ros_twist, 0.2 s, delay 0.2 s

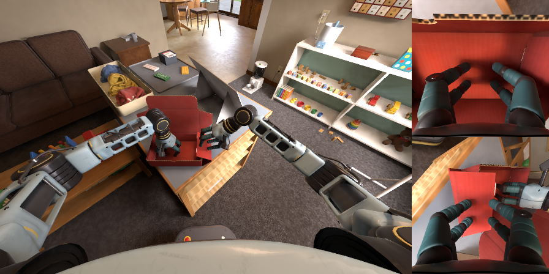R 477 -21 912, 3 64 -77, 4 77 64, 28, tips 18 -22 131, 19 22 131, -19 22 131, -19 -22 131. L 485 152 837, 1 0 -100, 5 100 0, 36, tips 18 28 130, 19 -24 130, -19 -25 131, -19 27 131. Base. Head -3 53. Camera 125 -5 1416, 61 -3 -80, -5 -100 0

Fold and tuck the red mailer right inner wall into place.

right_twist: {linear: {x: -0.002, y: -0.022, z: 0.014}, angular: {x: 0.44, y: -0.02, z: 0.00}}
right_gripper: {position: 0.029}
right_thumb: {thumb_x: 0.000, thumb_y: 0.000, thumb_z: 0.000}
right_index: {index_x: 0.000, index_y: 0.000, index_z: 0.000}
right_middle: {middle_x: 0.000, middle_y: 0.000, middle_z: 0.000}
right_ring: {ring_x: 0.000, ring_y: 0.000, ring_z: 0.000}
left_twist: {linear: {x: 0.000, y: 0.000, z: 0.000}, angular: {x: 0.00, y: 0.00, z: 0.00}}
left_gripper: {position: 0.038}
left_thumb: {thumb_x: 0.000, thumb_y: 0.000, thumb_z: 0.000}
left_index: {index_x: 0.000, index_y: 0.000, index_z: 0.000}
left_middle: {middle_x: 0.000, middle_y: 0.000, middle_z: 0.000}
left_ring: {ring_x: 0.000, ring_y: 0.000, ring_z: 0.000}
cmd_vel: {linear: {x: 0.000, y: 0.000}, angular: {z: 0.00}}
head: {pan: 0.00, tilt: 0.00}
